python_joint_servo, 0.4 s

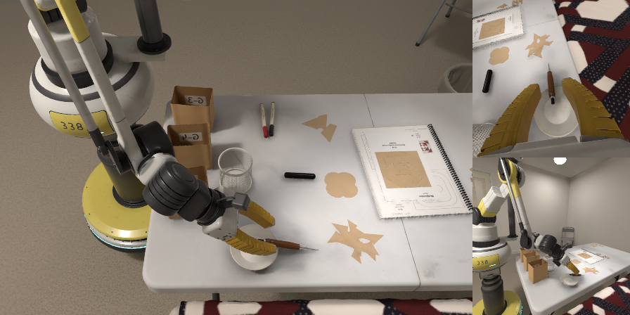R joints -34 55 160 39 66 -63, 471 471 79, 2 70 -72, 100 -3 0, 42. Torso joints 118. Camera 802 402 806, -59 0 -80, 1 100 -1
arm.servo_j([-0.586, 0.960, 2.798, 0.673, 1.155, -1.098])
arm.gripper.move(0.042)
torso.move(0.118)

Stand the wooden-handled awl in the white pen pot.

arm.servo_j([-0.614, 1.053, 2.836, 0.659, 1.141, -1.083])
arm.gripper.move(0.008)
